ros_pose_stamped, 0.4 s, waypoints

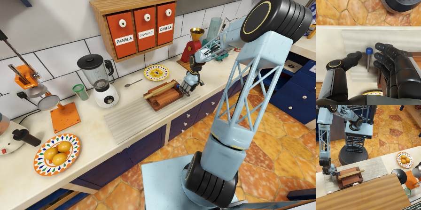R 681 -201 63, 0 0 -100, -35 94 0, 33, tips 0 -29 176, 30 26 178, 0 27 178, -30 27 178. Camera 15 188 795, 61 -12 -78, -20 -98 0
pose: {position: {x: 0.6809, y: -0.2008, z: 0.0628}, orientation: {x: -0.176, y: 0.984, z: 0.002, w: 0.000}}
gripper: {position: 0.0331}
thumb: {thumb_x: 0.0000, thumb_y: -0.0293, thumb_z: 0.1758}
index: {index_x: 0.0303, index_y: 0.0263, index_z: 0.1778}
middle: {middle_x: 0.0000, middle_y: 0.0271, middle_z: 0.1779}
ring: {ring_x: -0.0303, ring_y: 0.0275, ring_z: 0.1782}

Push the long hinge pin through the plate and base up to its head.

pose: {position: {x: 0.6828, y: -0.2056, z: 0.0531}, orientation: {x: -0.174, y: 0.985, z: 0.000, w: 0.003}}
gripper: {position: 0.0333}
thumb: {thumb_x: 0.0000, thumb_y: -0.0287, thumb_z: 0.1761}
index: {index_x: 0.0303, index_y: 0.0257, index_z: 0.1775}
middle: {middle_x: 0.0000, middle_y: 0.0270, middle_z: 0.1779}
ring: {ring_x: -0.0303, ring_y: 0.0267, ring_z: 0.1782}
